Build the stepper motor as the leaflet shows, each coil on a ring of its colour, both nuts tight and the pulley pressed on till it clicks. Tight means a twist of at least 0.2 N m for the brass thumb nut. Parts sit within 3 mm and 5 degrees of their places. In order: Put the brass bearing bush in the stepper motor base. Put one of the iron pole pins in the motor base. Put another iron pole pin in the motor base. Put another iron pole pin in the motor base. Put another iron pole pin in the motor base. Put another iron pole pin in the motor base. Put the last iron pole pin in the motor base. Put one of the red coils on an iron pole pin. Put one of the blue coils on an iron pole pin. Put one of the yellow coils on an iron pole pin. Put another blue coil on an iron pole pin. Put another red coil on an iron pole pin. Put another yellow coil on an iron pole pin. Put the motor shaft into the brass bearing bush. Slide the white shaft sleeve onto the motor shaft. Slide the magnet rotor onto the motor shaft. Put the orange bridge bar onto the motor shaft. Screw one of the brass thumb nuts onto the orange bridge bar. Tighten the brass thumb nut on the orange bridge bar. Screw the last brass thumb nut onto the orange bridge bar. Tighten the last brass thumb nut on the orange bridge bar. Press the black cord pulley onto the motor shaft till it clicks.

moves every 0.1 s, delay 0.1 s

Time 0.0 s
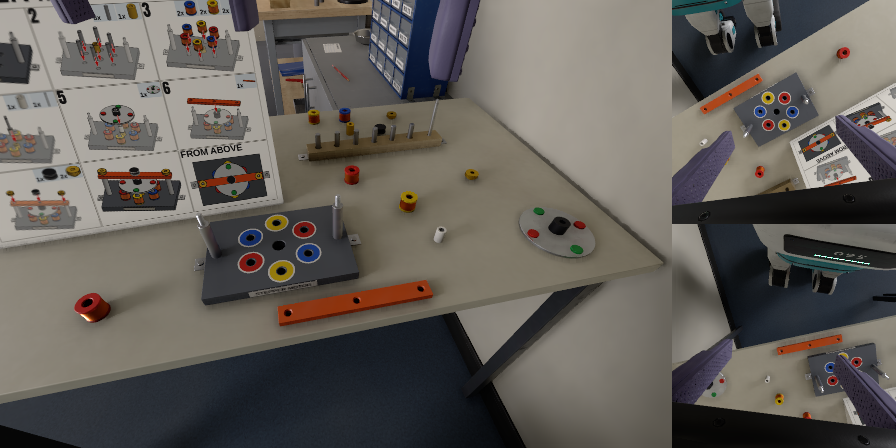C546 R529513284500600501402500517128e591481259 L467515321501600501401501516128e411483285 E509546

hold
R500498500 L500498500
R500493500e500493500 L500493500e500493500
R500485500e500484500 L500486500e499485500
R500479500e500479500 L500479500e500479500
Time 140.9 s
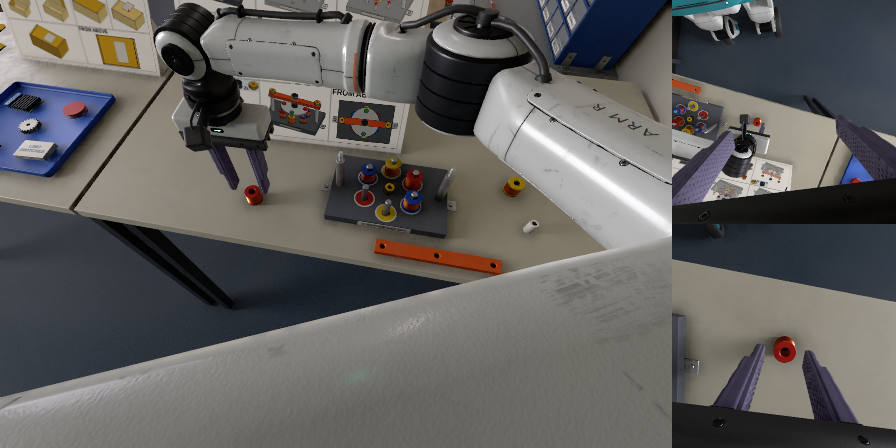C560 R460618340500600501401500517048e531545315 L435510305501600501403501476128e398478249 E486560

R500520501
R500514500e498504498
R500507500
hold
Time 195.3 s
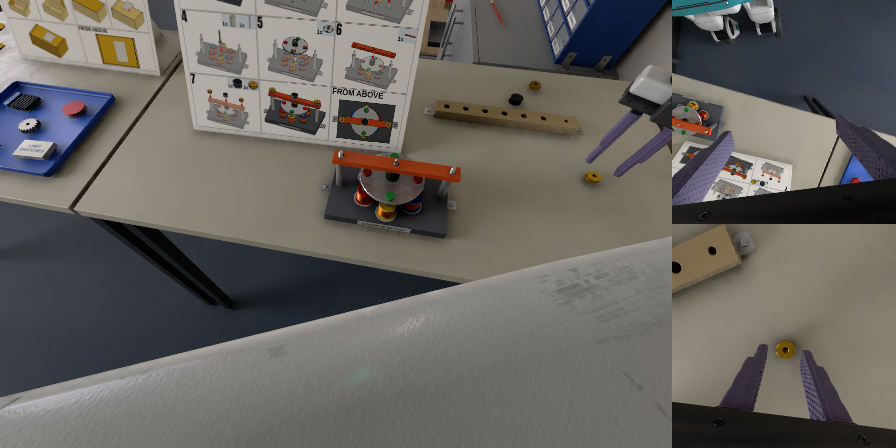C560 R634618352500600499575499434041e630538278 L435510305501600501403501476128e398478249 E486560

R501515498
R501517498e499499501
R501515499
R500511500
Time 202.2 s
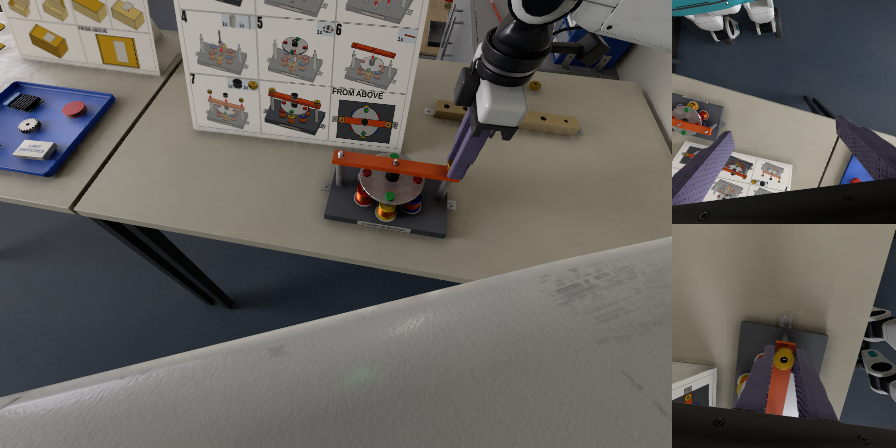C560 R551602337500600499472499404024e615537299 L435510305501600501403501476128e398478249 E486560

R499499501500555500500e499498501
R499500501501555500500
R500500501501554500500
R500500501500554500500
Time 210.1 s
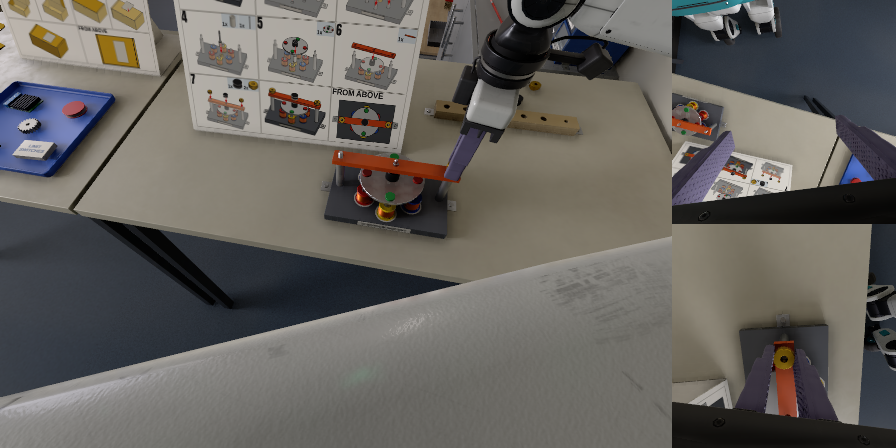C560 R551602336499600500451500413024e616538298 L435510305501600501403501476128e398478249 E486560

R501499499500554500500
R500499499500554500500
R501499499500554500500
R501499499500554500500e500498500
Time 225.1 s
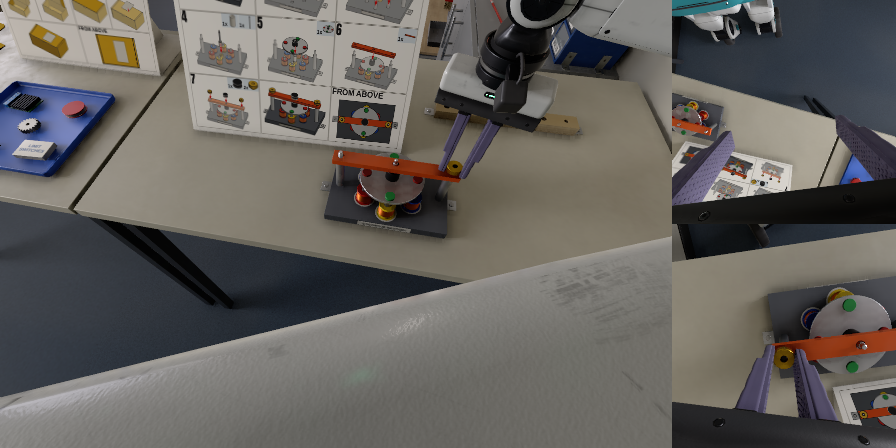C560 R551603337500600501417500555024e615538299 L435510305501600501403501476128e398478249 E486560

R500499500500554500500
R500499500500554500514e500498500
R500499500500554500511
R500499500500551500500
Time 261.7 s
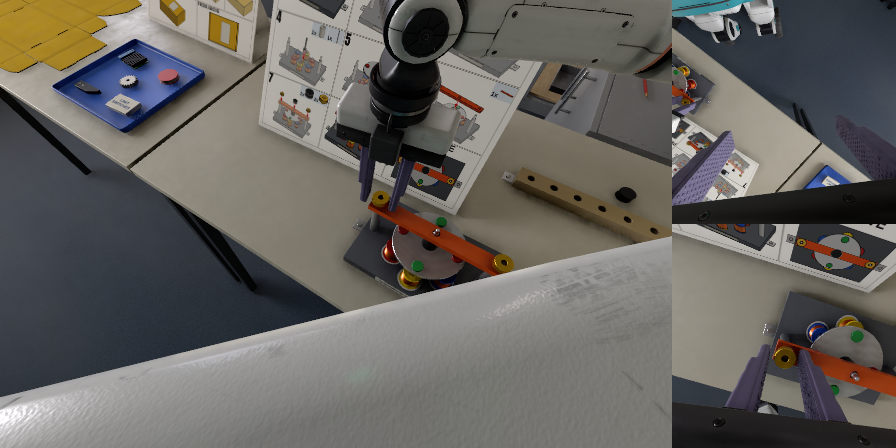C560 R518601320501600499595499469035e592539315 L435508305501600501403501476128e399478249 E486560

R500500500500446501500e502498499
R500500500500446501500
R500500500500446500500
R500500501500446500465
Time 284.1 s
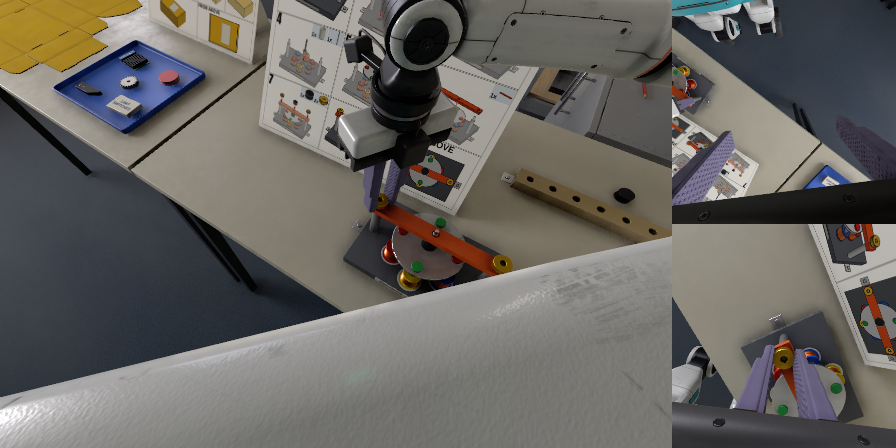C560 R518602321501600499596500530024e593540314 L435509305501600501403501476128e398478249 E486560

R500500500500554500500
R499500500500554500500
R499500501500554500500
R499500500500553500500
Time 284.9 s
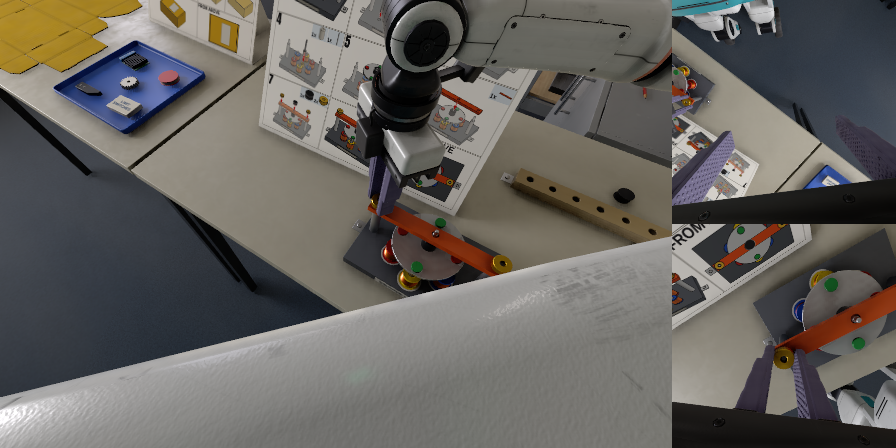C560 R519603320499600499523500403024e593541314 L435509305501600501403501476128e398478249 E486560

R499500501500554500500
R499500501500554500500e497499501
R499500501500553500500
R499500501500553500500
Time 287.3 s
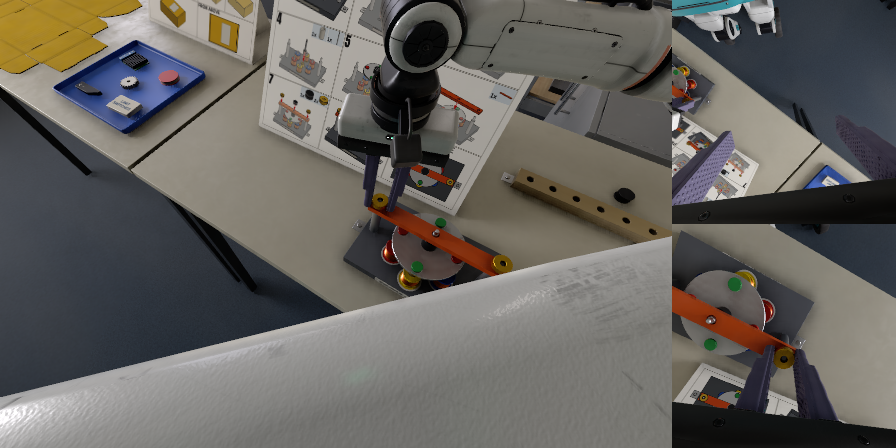C560 R518602320500600501403500526025e593544314 L435509305501600501403501476128e398478249 E486560

R500501500500501500500
hold
hold
R500500500
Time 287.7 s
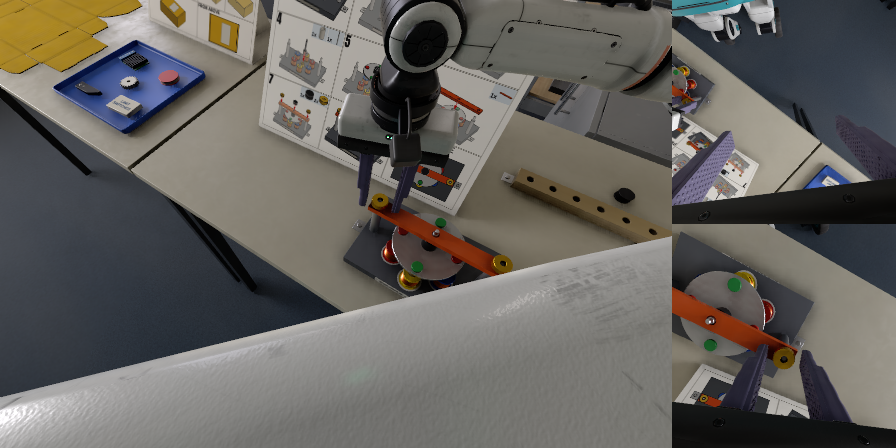C560 R518603320500600501404500526042e593544314 L435509305501600501403501476128e398478249 E486560

R502494500
R505483501
R518482504500500500504
R537491507e533489483
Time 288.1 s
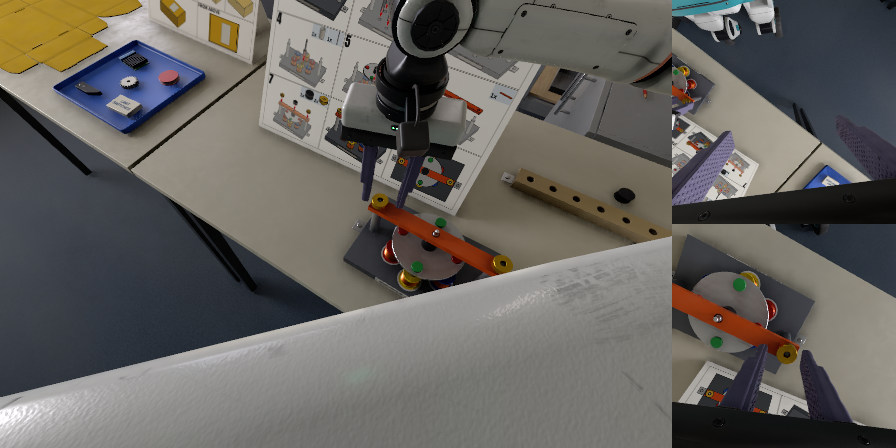C560 R520598320500600501404499526046e593542314 L435509305501600501403501476128e398478249 E486560

R550500509
R554505509
R554508509
R555509509
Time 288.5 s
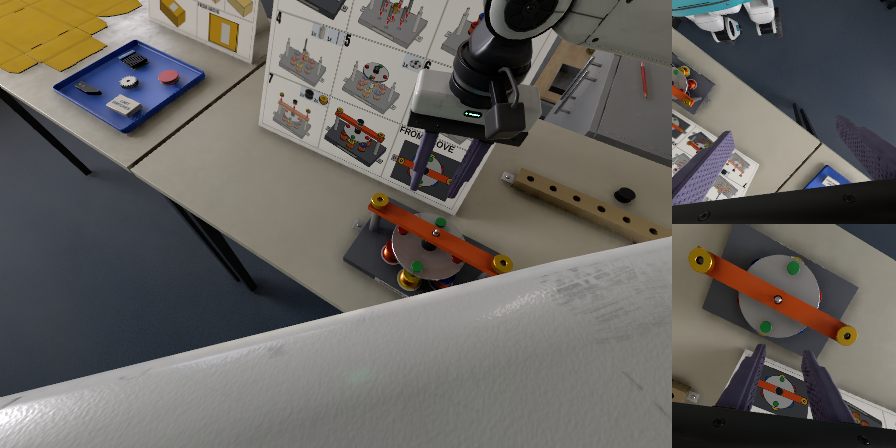C560 R541598324499600501404499526046e610539303 L435509305501600501403501476128e398478249 E486560

R555509509
R554509509
R553508510
R554509509
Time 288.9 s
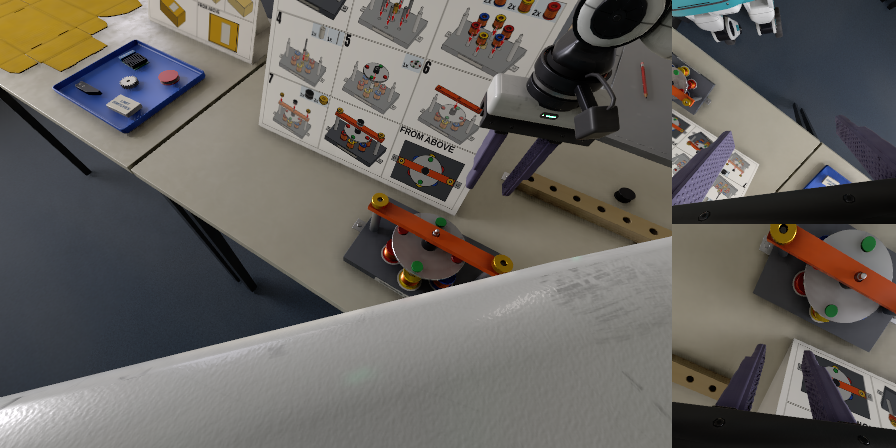C560 R565602328499600500404499526046e625538286 L435509305501600501403501476128e398478249 E486560

R554510509
R554510509
R554510509
R554509509
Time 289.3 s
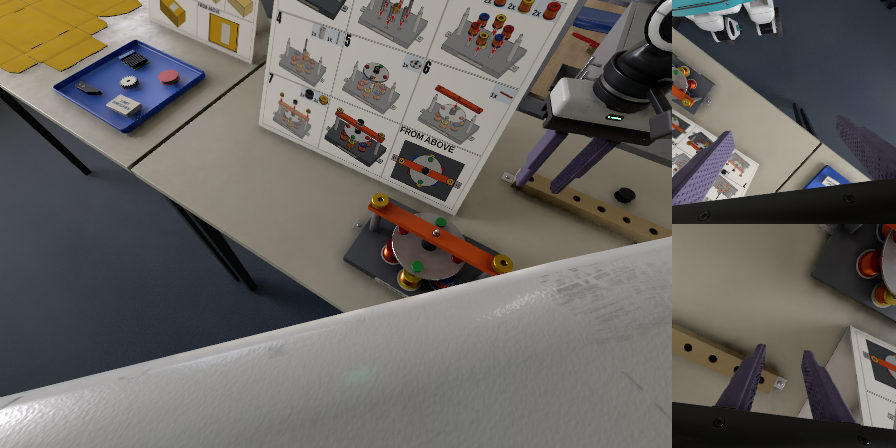C560 R589607332499600500404499526046e633535272 L435509305501600501403501476128e398478249 E486560

R554508509
R554509509
R554510510
R554511510
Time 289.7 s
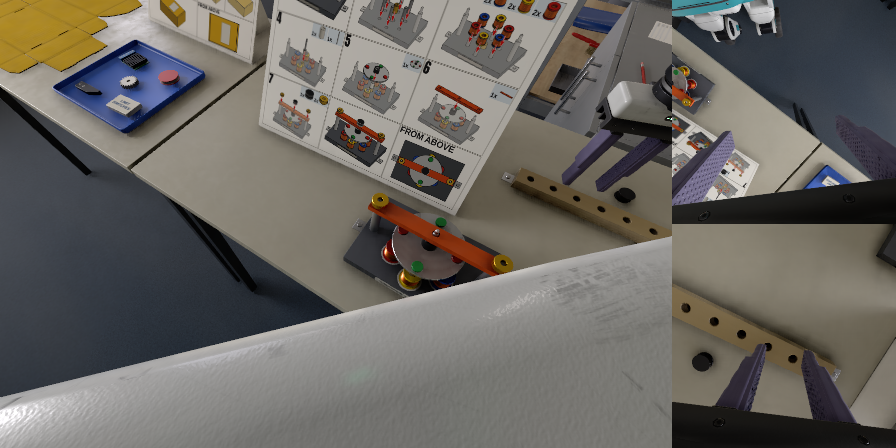C560 R613611335499600500404499526046e635533265 L435509305501600501403501476128e398478249 E486560

R553512509
R552512509
R544511508
R533509507
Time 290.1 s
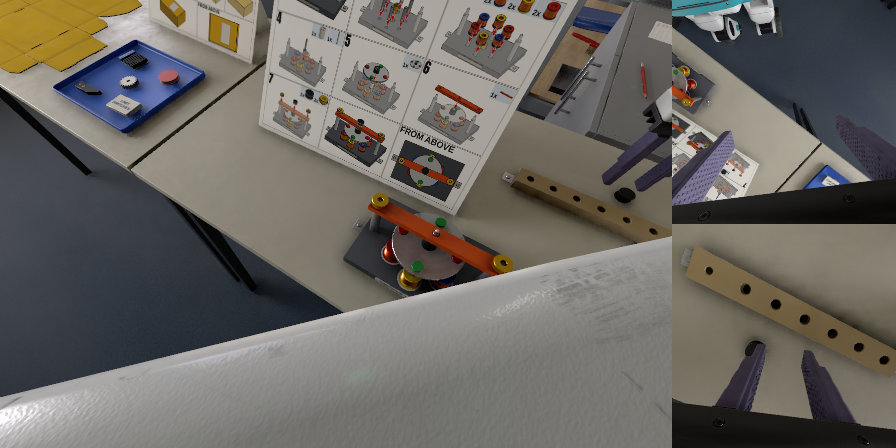C560 R637616339499600500404499527046e635533266 L435509305501600501403501476128e398478249 E486560

R520506504
R507503502
hold
hold
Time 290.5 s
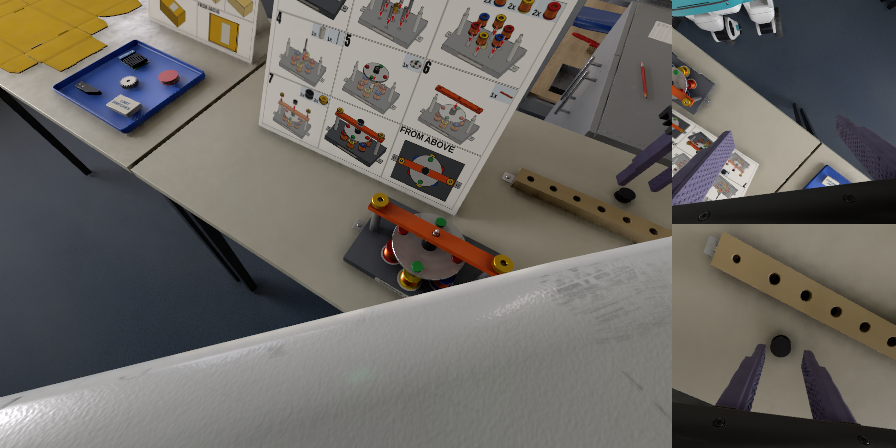C560 R644618340499600500404499526046e634535268 L435509305501600501403501476128e398478249 E486560

hold
hold
R502508499
R504515497
R503518498
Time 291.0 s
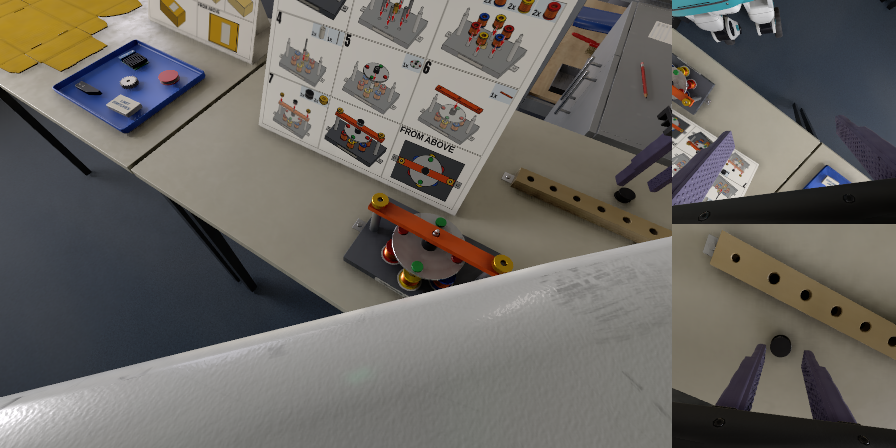C560 R644619340500600501404500526046e634535268 L435509305501600501403501476128e399478249 E486560

R501516499
R499512500
R499508500
hold
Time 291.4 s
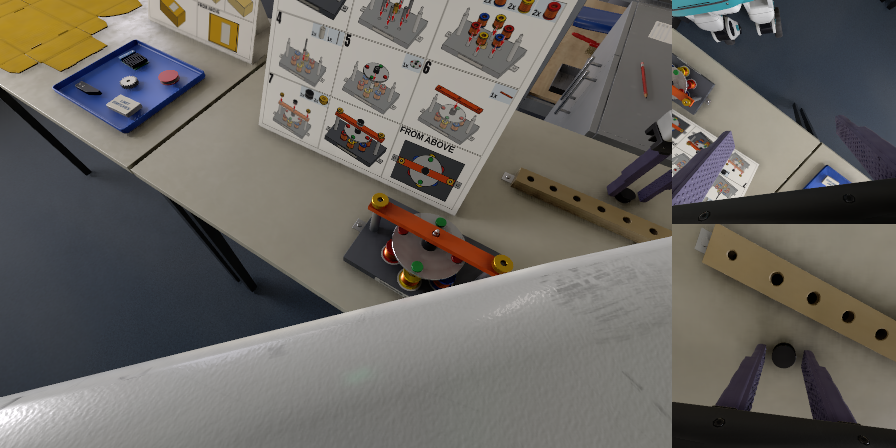C560 R645626340500600500404500526046e634536269 L435509305501600501403501476128e399478249 E486560

hold
R500500500500500500460
R500500500500500500460
R500500500500500500460
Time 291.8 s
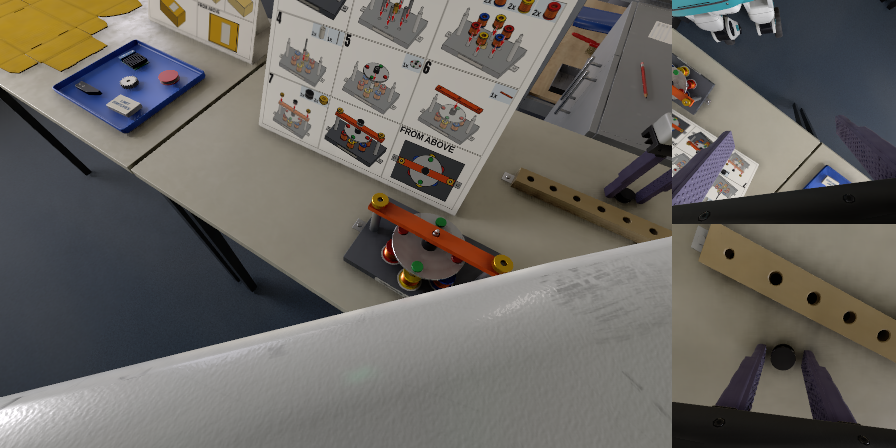C560 R645627340500600500404500526046e633536270 L435509305501600501403501476128e399478249 E486560

R500500500500500500460
R500500500500500500490
R500500500500500500490
R500498500500500500490
R496489499
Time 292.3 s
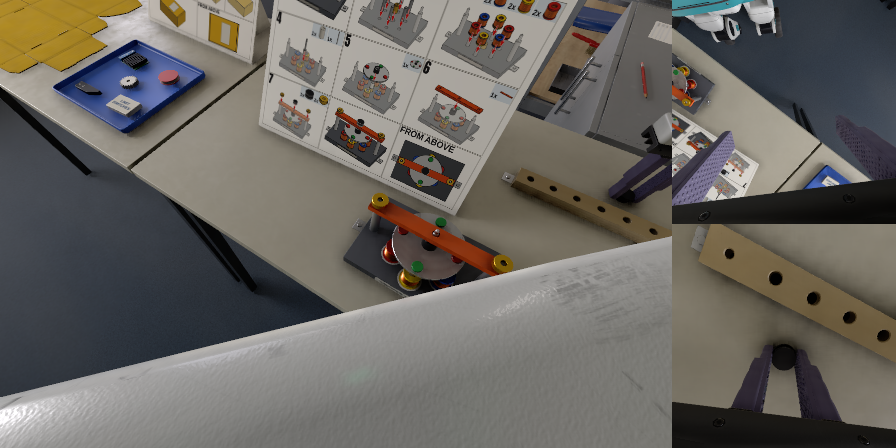C560 R645627340500600500404500526028e633536270 L435509305501600501403501476128e399478249 E486560

R489479497
R473475491
R459476486
R452479484
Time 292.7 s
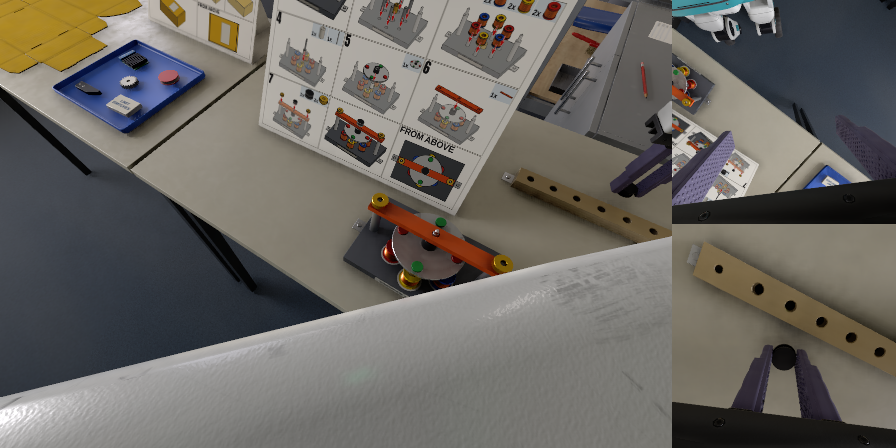C560 R636618337500600501404500527028e635533265 L435509305501600501403501476128e399478249 E486560

R450483484
R449487484
R448489484e501502497 Le499500500
R448488484
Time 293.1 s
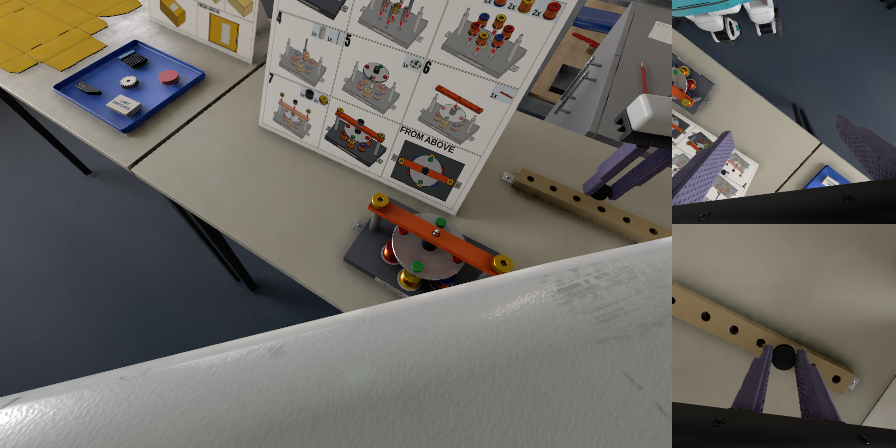C560 R615611330501600501404500526028e636530260 L435509305501600501403501476128e399478249 E486560

R449487484
R449489483 L500500500
R448489484
R448488483
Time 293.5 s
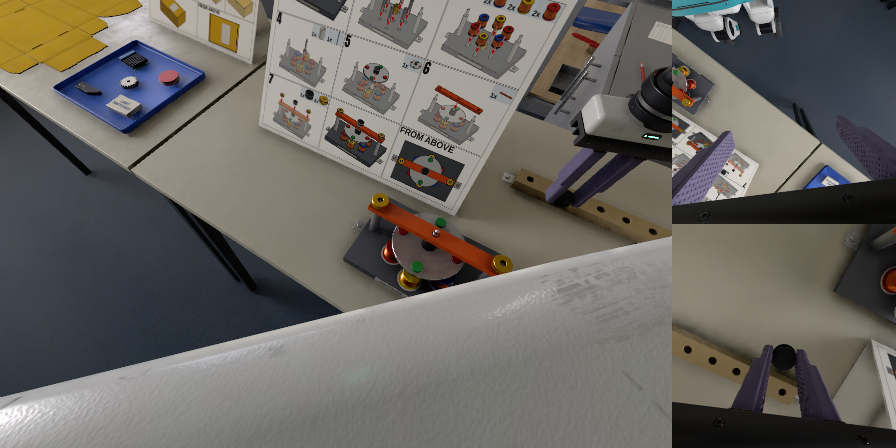C560 R592606323501600501404500527028e636532262 L435509305501600501403501476128e398478249 E486560

R448487483
R448488484
R449489485
R450489485e481507539
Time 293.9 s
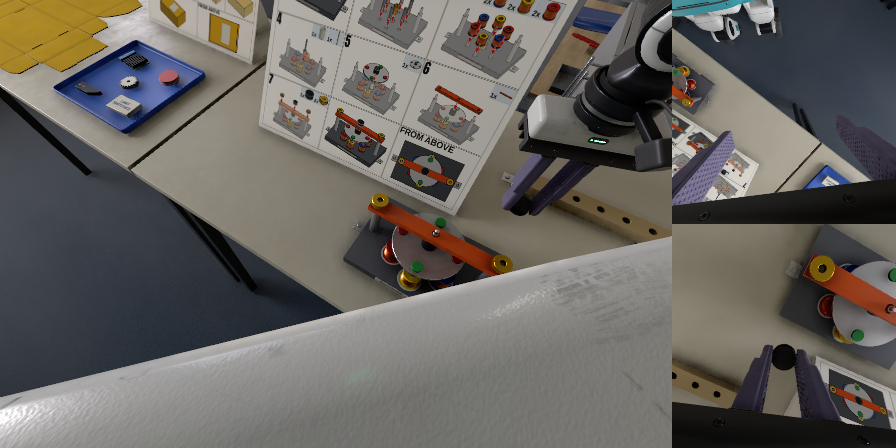C560 R569600316500600501404500526028e632535273 L435509305501600501403501476128e398478249 E486560

R450490484e477505541
R450491483e472503543
R451494484e466504543
R463501488e470507532
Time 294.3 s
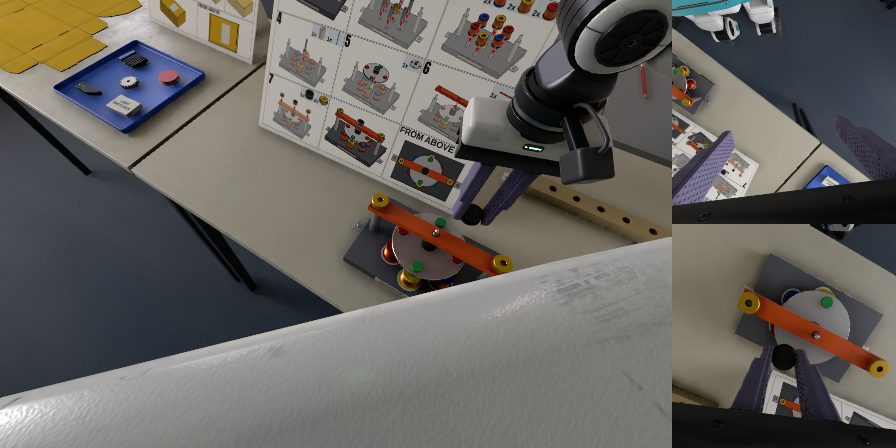C560 R547596309500600501404500526028e622537291 L435509305501600501403501476128e398478249 E486560

R476507491e482508518
R489506495e492504507
hold
hold
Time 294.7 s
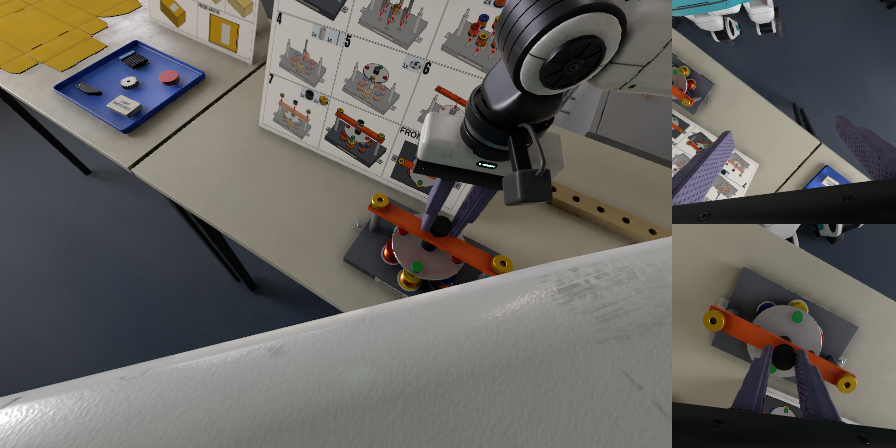C560 R538598306500600501404500526028e612540301 L435509305501600501403501476128e398478249 E486560

hold
R500501500
R500502501
R500504501
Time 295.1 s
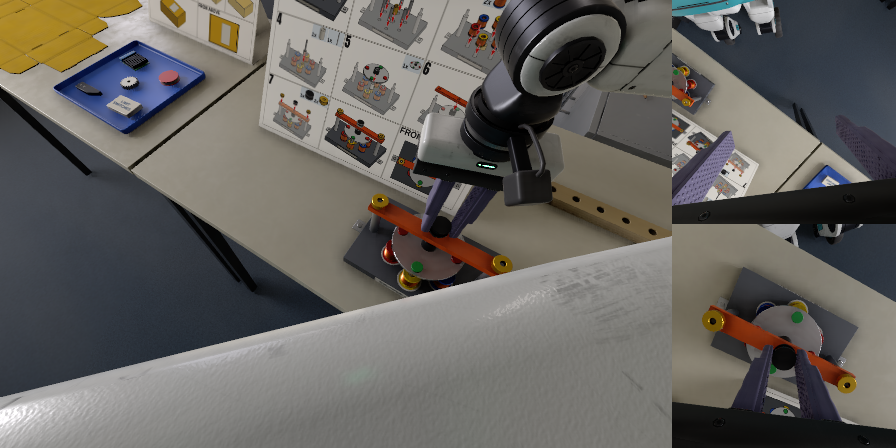C560 R538598306500600500404500526028e613540301 L435509305501600501403501476128e398478249 E486560

R500505500
R501505500
R501505500
R500505500
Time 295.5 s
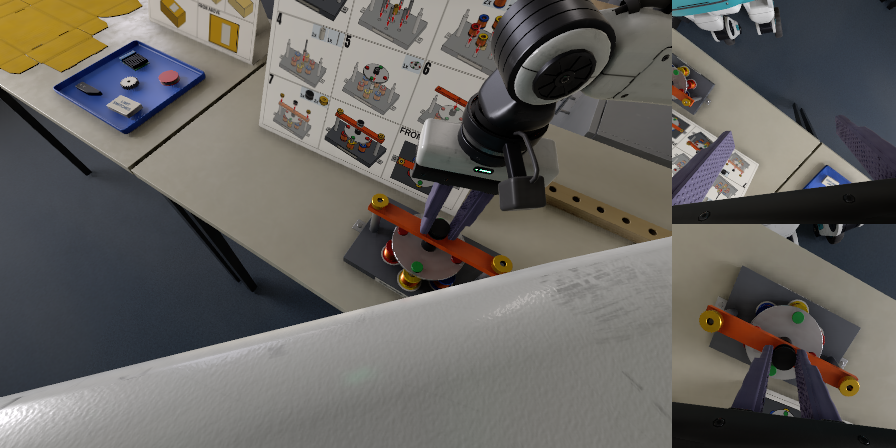C560 R538600306500600500404500526028e613541301 L435509305501600501403501476128e398478249 E486560

R500505500
R500505500
R500505499
R500505499
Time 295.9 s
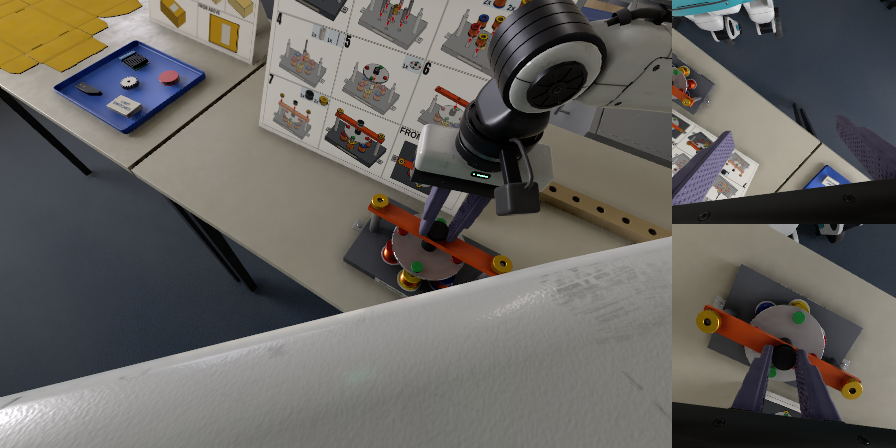C560 R538602306500600501404500526028e613542300 L435509305501600501403501476128e398478249 E486560

R500504499500500500500
hold
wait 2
R500500500 Le502497497
hold
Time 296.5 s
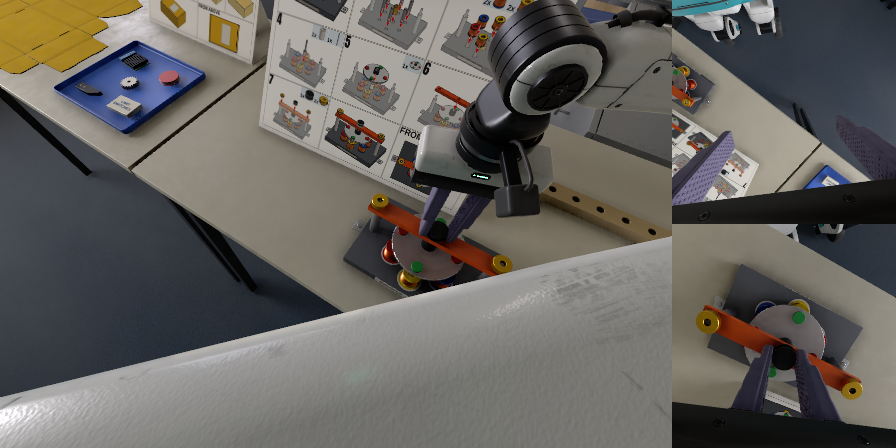C560 R538602306500600501404499527028e613542300 L435509305501600501403501476128e398478249 E486560

L500499500
hold
R500500500500500500514
hold
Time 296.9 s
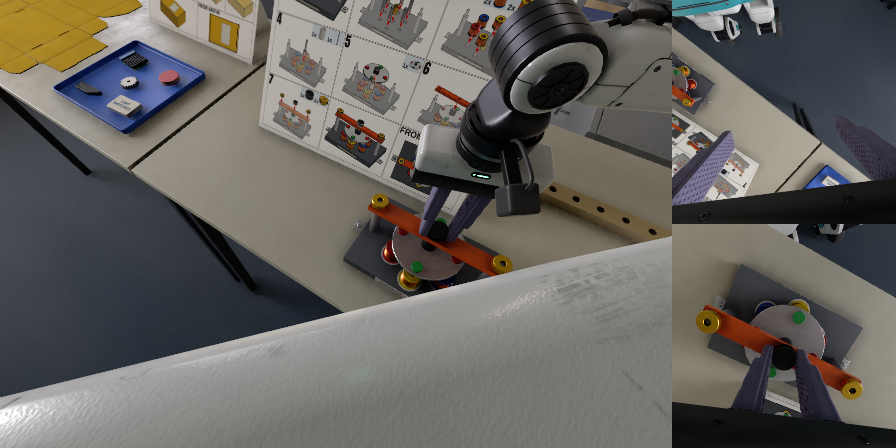C560 R538602306500600501404500526028e613542300 L435509305501600501403501476128e399478248 E486560

hold
hold
R500497500
R500489500
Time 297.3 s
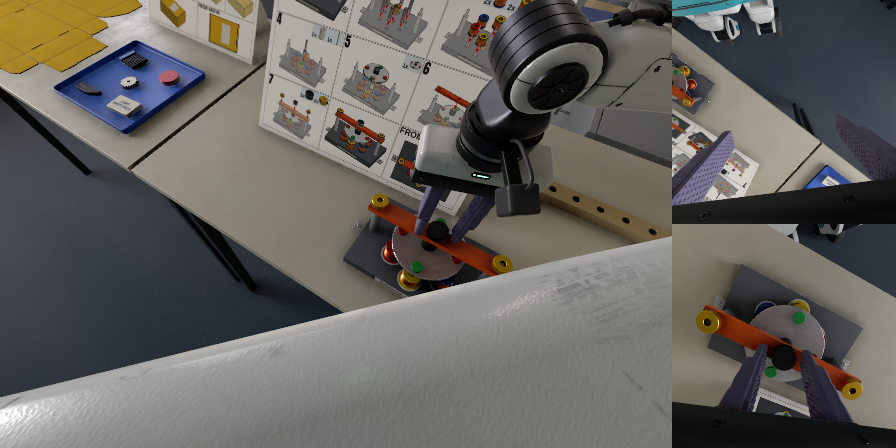C560 R538602306500600501404500526042e613542300 L435509305501600501403501476128e399478248 E486560

R506483503
R523484511
R538488520
R544492523
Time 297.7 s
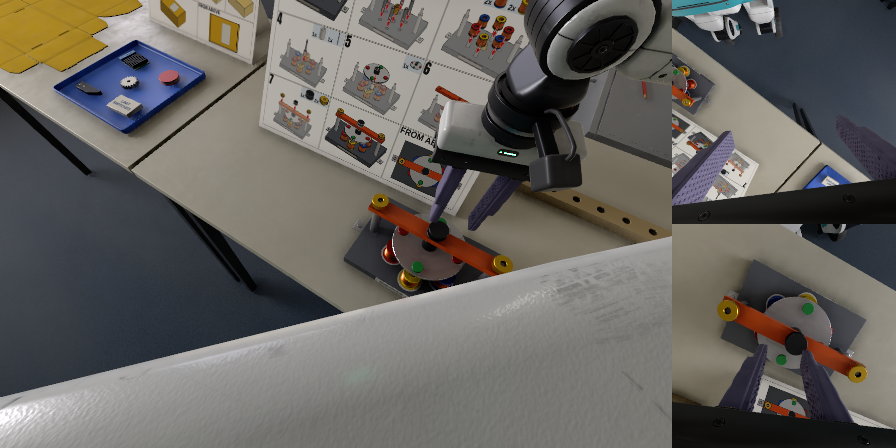C560 R545596309500600501404499526042e617539297 L435509305501600501403501476128e399478248 E486560

R544494523
R544494523
R544495524
R544497523
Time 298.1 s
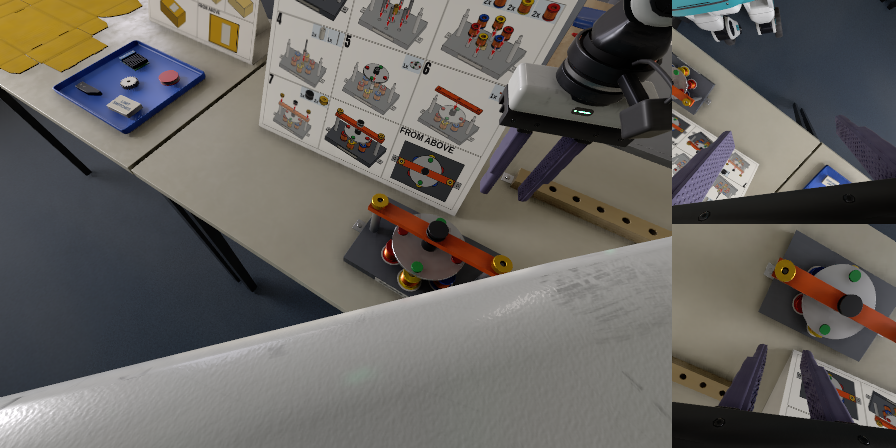C560 R565593320499600501404499526042e628536282 L435509305501600501403501476128e399478248 E486560

R539500521
R530501516
R519502510
R508501505
